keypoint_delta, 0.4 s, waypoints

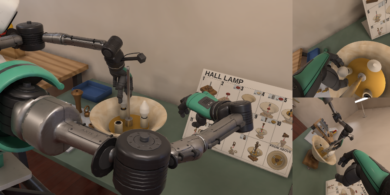R 138 513 825, -10 81 58, -62 -50 60, 28, tips 15 25 124, 24 68 125, 6 69 125, -10 40 66, -21 39 60. L -79 579 1069, -8 96 -27, -31 -28 -91, 44, tips 15 -17 124, 24 -77 125, 6 -76 125, -10 -40 66, -22 -39 59. Base. Camera 1504, 1 47 88, 100 -1 0

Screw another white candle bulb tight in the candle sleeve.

R500500500503502498497497503t500500500i500500500m500500500r500500500l500500500 L472503506602490490505501489t500500500i499500500r500500500l500500500 B500500500
